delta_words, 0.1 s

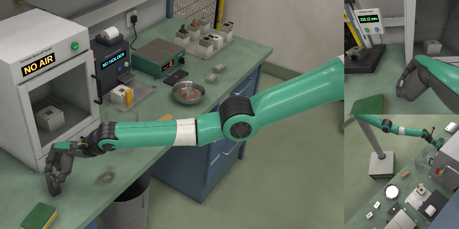R -346 903 815, -42 83 -36, -65 0 76, 12, tips 21 34 153, 23 80 155, 9 54 92. Camera 973, 2 61 79, 100 -4 0

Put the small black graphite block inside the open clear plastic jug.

R right 2 up 15 away 1 close 12t501517496i503483495m500500496
